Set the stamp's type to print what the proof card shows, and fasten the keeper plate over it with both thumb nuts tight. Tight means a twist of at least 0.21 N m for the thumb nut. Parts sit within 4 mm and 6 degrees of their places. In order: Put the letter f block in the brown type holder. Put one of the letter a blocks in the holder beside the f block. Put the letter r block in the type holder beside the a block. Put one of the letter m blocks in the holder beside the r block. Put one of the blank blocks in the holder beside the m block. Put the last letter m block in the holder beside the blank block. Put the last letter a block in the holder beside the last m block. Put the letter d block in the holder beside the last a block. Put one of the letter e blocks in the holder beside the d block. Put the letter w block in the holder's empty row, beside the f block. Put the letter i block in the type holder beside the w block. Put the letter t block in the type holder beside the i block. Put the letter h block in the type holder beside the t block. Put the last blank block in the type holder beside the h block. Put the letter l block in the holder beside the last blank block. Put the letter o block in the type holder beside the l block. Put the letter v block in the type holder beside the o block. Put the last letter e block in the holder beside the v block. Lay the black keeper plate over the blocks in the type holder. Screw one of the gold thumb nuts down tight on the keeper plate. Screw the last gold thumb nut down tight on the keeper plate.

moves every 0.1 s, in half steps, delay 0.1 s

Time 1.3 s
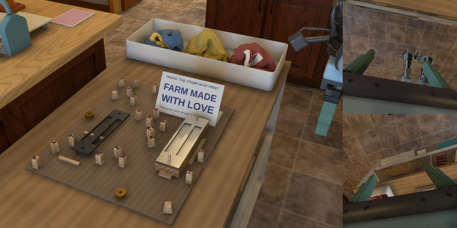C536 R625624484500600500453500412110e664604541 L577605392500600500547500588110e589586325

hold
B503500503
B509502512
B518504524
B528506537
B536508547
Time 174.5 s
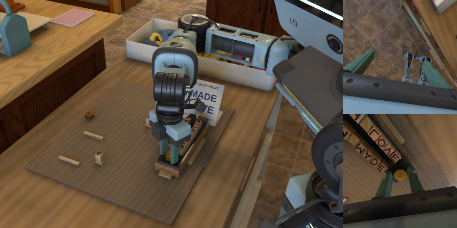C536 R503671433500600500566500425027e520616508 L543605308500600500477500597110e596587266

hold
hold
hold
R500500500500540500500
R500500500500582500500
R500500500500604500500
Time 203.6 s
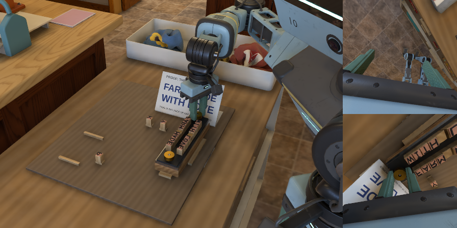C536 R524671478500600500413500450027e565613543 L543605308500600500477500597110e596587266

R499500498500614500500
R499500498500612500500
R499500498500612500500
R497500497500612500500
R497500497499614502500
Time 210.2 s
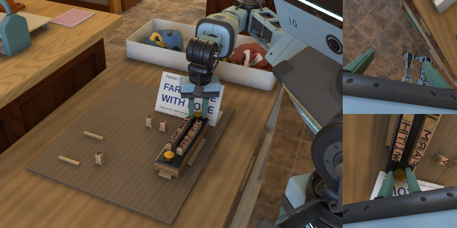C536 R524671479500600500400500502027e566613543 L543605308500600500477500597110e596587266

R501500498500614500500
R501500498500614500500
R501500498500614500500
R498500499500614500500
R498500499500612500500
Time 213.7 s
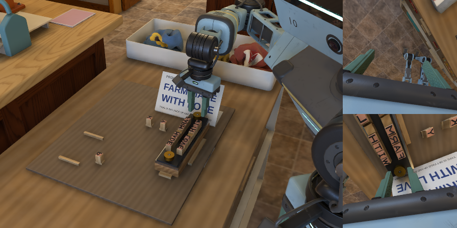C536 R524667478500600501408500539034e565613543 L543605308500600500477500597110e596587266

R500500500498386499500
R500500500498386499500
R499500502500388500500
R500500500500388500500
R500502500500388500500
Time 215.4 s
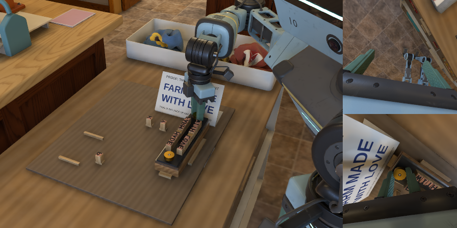C536 R524671478500600500537500407027e565613543 L543605308500600500477500597110e596587266

R499502502500580500500
R500502500500602500500
R502502501500614500500
R502502501500618500500
R502502501500618500500
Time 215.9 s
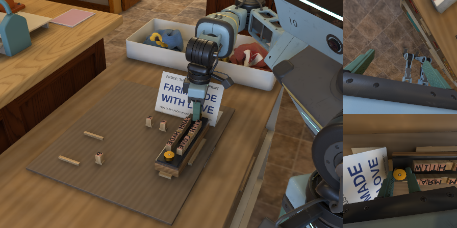C536 R524671478500600500457500410027e566612543 L543605308500600500477500597110e596587266

R502502501500618500500
R502502501500616500500
R502502501500616500500
R502502501500618500500e499508502
R502502499500618500500
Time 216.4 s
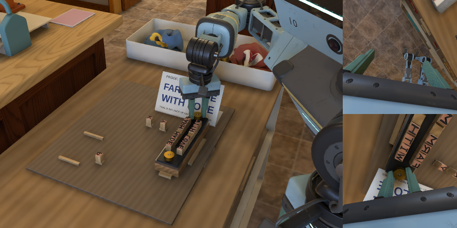C536 R524671478500600500400500497027e566612543 L543605308500600500477500597110e596587266

R502502499500618500500
R502502499500618500500
R501500498500618500500
R501500498500618500500
R501502498500616500500
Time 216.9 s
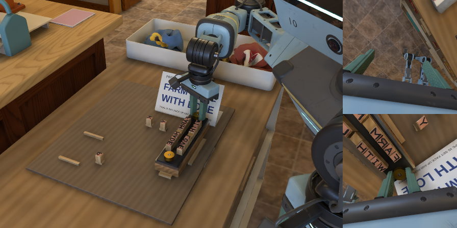C536 R524671478500600501453500588027e565613543 L543605308500600500477500597110e596587266

R501502498500618500500
R501502498500614500500
R501502498500598500500
R501500498500576500500
R501502498500552500500
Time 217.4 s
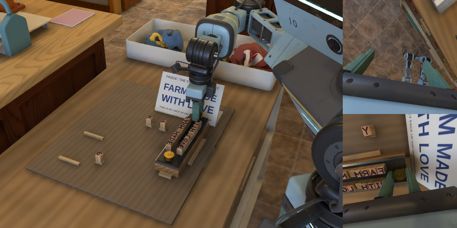C536 R524671478500600500543500590027e565613543 L543605308500600500477500597110e596587266

R500502500500534500500
R500502500500526500500
R500502500500522500500
R500502500500522500500
R500500500500522500500
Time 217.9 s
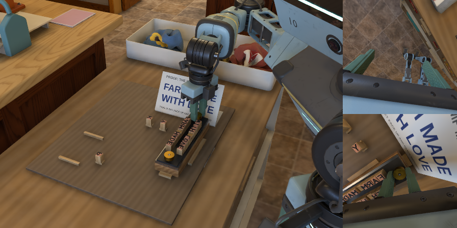C536 R524671478500600500573500569026e565613543 L543605308500600500477500597110e596587266

R499502502500524500500
R499502502500524500500
R499502502500524500500
R499500502500524500500
R500500500500522500500
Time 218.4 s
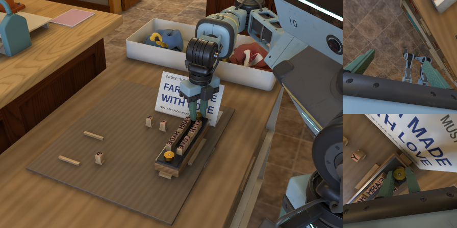C536 R524671478500600500585500553027e565613543 L543605308500600500477500597110e596587266

R500500500500522500500
R500500500500518500500
R500500500500512500500
R499500502500510500500
R499500502500508500500
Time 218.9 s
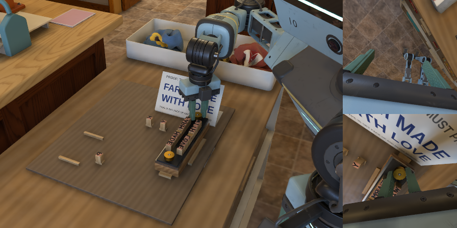C536 R524671478500600500593500538027e565613543 L543605308500600500477500597110e596587266

R500500500500508500500
R500500500500510500500
R500500500500510500500
R500500500500510500500
R500500500500498500500
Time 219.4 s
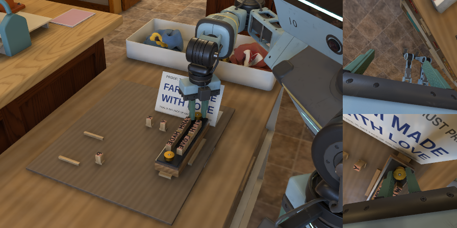C536 R524671478500600500595500532027e565613543 L543605308500600500477500597110e596587266

hold
hold
hold
hold
R500500500500506500500
R500500500500512500500
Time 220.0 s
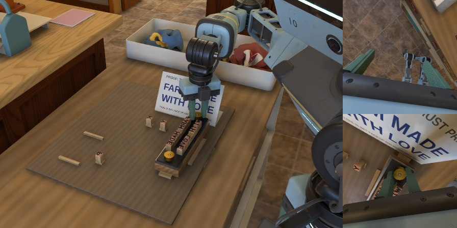C536 R524671478500600500595500532026e565613543 L543605308500600500477500597110e596587266

R500502500500514500500
R500502500500514500500
R500502500500510500500
hold
hold
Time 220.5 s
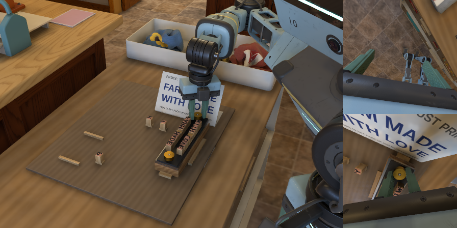C536 R524671478500600500597500523027e565613543 L543605308500600500477500597110e596587266

R500500500500506500500
R500500500500508500500
R500500500500508500500
R500500500500508500500
hold
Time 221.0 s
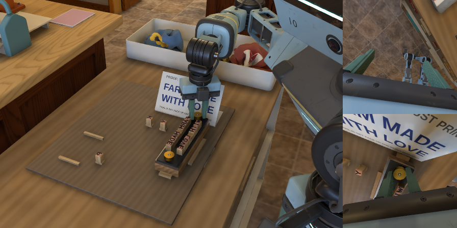C536 R524671478500600500598500518027e565613543 L543605308500600500477500597110e596587266

hold
R500500500500504500500
R500500500500508500500
R500500500500508500500
R498500499500508500500
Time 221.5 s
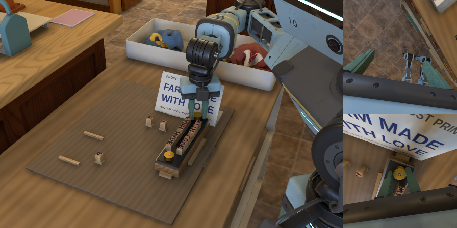C536 R524671478500600500599500515027e565613543 L543605308500600500477500597110e596587266

hold
hold
R500500500500502500514
R500500500500502500507
R500500500500500500500
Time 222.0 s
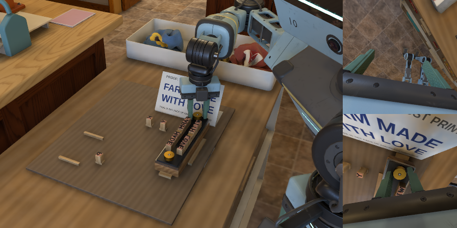C536 R524671478500600500599500512040e565613543 L543605308500600500477500597110e596587266

hold
R500496500500498500500
R499484502500484500500
R499474504500462500500
R501482504500434500500
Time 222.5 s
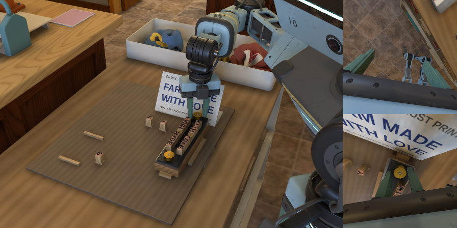C536 R524668478500600500597500526034e566612543 L543605308500600500477500597110e596587266

R501494502500410500500
R500500500502400501500
R500504500502402501500
R500516500500428500500
R498526501500456500482
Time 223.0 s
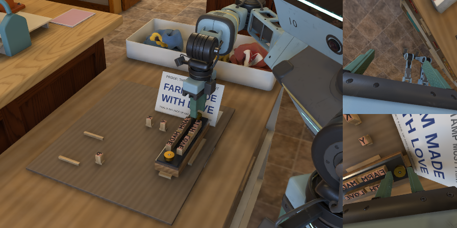C536 R524669478500600500547500588034e566612543 L543605308500600500477500597110e596587266

R498520501500480500500
R500508500
hold
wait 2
R502504501500506500500
R502504501500514500500
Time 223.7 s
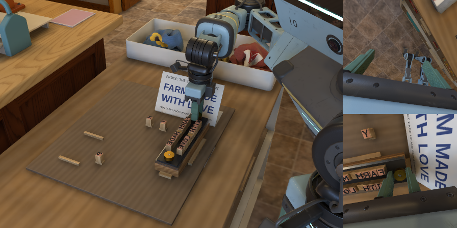C536 R523671478500600500540500592027e566612543 L543605308500600500477500597110e596587266

R502504501501516498500
R500504500501514498500
R500504500500510500500
hold
hold
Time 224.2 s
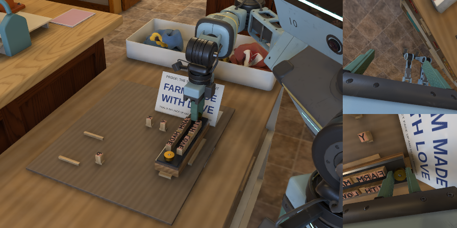C536 R523671478500600500548500588027e565612543 L543605308500600500477500597110e596587266

R502504501500510500500
R502504501500520500500
R502504501501522498500
R500502500501518498500
hold
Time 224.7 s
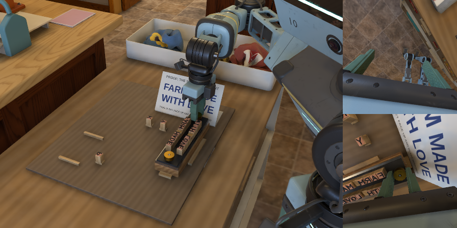C536 R524671478500600500557500582027e566612543 L543605308500600500477500597110e596587266

R500502500500506500500
hold
hold
R500502500500508500500
R500502500500516500500
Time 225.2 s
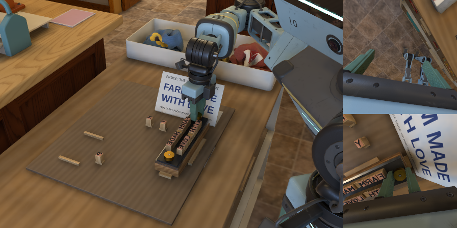C536 R524671478500600500562500579027e565613543 L543605308500600500477500597110e596587266

R500502500500520500500
R500502500500518500500
R500502500500512500500
hold
hold
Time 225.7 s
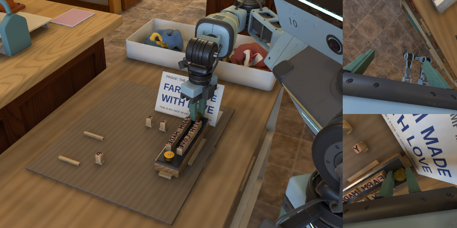C536 R524671478500600500570500572027e565613543 L543605308500600500477500597110e596587266

R500502500500504500514
R500502500500504500507
hold
hold
R501498498
R501484498
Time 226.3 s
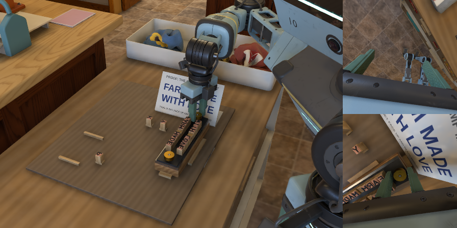C536 R524671478500600500571500571034e565613543 L543605308500600500477500597110e596587266

R500466500
R501430498
R502404494
R507418490
R511444484e460540486
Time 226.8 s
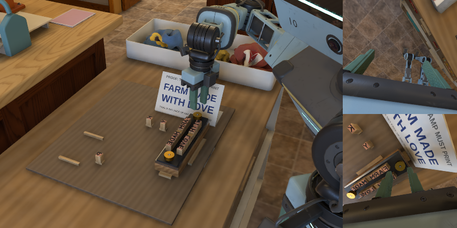C536 R524657478500600500571500571034e564615543 L543605308500600500477500597110e596587266

R514458481e457540483
R514458481
R516460482e456518479
R514460481500500500540e469482485
R516458482500500500540e476468489
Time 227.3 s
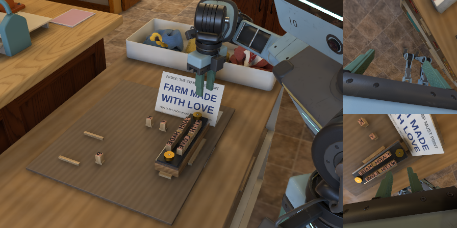C536 R528643472500600500571500571034e551622537 L543605308500600500477500597110e596587266

R515458484501500498540e478464489
R512466487501500498540e485468494
R506482493498500499540
R501496498498500499529
hold
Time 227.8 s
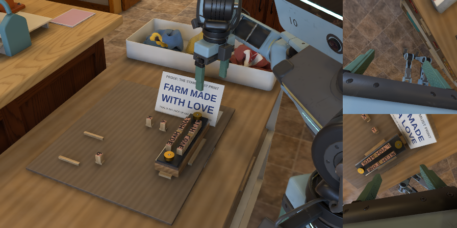C536 R531635469500600500571500571102e548615535 L543605308500600500477500597110e596587266

hold
hold
hold
hold
hold
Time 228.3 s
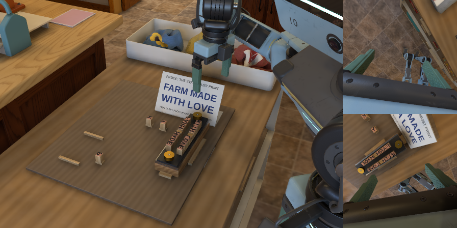C536 R531635469500600500571500571109e548615535 L543605308500600500477500597110e596587266

hold
hold
hold
hold
hold
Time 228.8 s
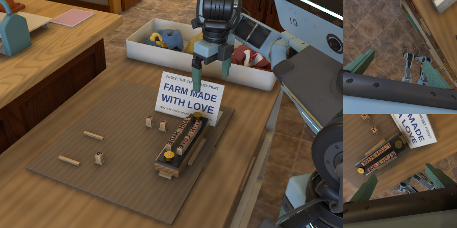C536 R531635469500600500571500571109e548615535 L543605308500600500477500597110e596587266

done
